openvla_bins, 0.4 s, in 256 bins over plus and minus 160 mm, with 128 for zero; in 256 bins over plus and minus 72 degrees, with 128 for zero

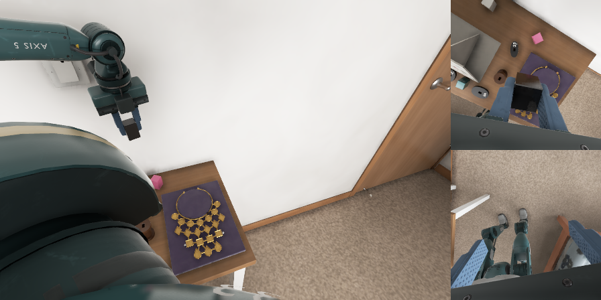R 410 149 147, 0 74 67, 74 45 -50, 110. L -246 -59 559, -8 67 73, 82 -38 43, 29. Base. Head 42 42. Camera 672, 0 -74 -67

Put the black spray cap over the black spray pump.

128 128 128 128 128 128 255 128 128 128 128 128 128 1 125 130 129 128 128
